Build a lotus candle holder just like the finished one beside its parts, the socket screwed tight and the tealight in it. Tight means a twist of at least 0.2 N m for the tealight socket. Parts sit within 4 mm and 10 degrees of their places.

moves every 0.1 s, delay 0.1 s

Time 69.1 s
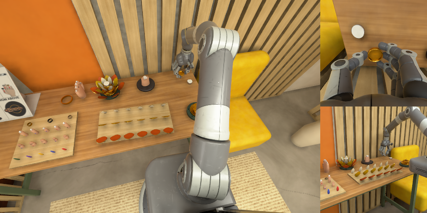C556 R538675437498600506403499475039t500472675i530521676m500534679r470520676e545558343 E490556

R516487441499489500500m500484496
R516488442499487500500t500508498m500484497r500501501
R516488441498487500500m500485497
R516489441498486500500t500507498
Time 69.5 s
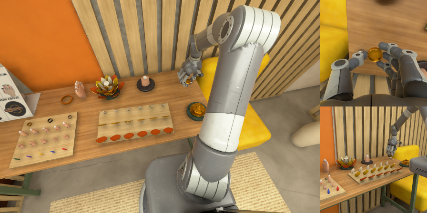C556 R546669411497600506409500458039t500471675i530521676m500534679r470521677e550541325 E490556

R516489442499484500500i500501501m500488497
R516490442499482500500t500506499
R516491442499481500500i500502501m500489498r500501500
R514496448499482500500t500505499
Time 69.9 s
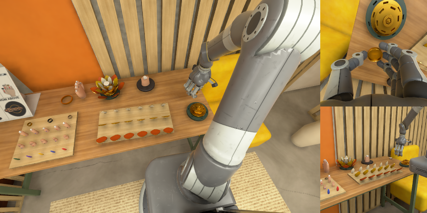C556 R553664385496600505423500436040t500471676i530523677m500534679r470521677e551530305 E490556

R511502459499485500500
R507507475499490500500t500504499i500501500m500490498r500501500
R503511490r500501500
R501511498i500501500
